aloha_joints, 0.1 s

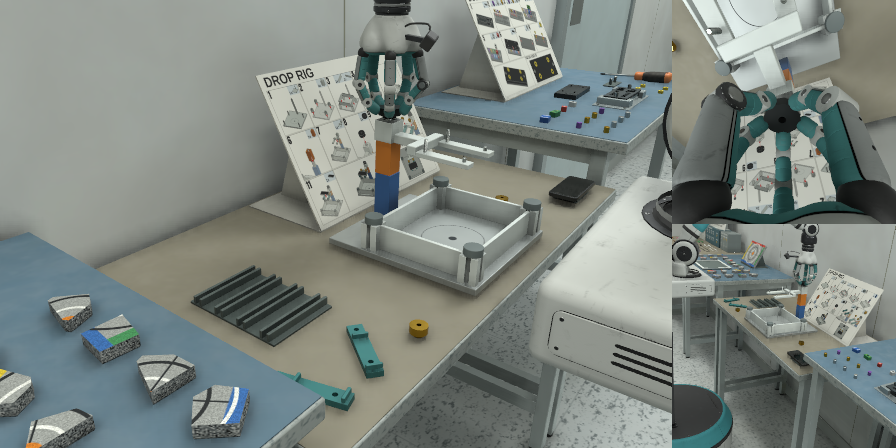R joints 21 26 92 0 62 -36, 586 -205 227, 0 0 -100, 96 26 0, 32, tips 0 -27 146, 22 -9 146, 13 18 146, -15 19 146, -24 -8 147. Torso joints 626. Base. Camera 36 642 471, 56 -71 -42, -79 -62 0
[0.371, 0.446, 1.613, -0.001, 1.082, -0.636, 0.21, 0.000, -0.027, 0.146, 0.022, -0.009, 0.146, 0.013, 0.018, 0.146, -0.015, 0.019, 0.146, -0.024, -0.008, 0.147, 0.626, 0.000, 0.000, 0.000]

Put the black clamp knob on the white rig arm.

[0.369, 0.450, 1.612, -0.002, 1.080, -0.538, 0.11, -0.001, -0.014, 0.141, 0.009, -0.001, 0.139, 0.005, 0.004, 0.138, -0.006, 0.002, 0.137, -0.012, -0.004, 0.141, 0.625, 0.000, 0.000, 0.000]
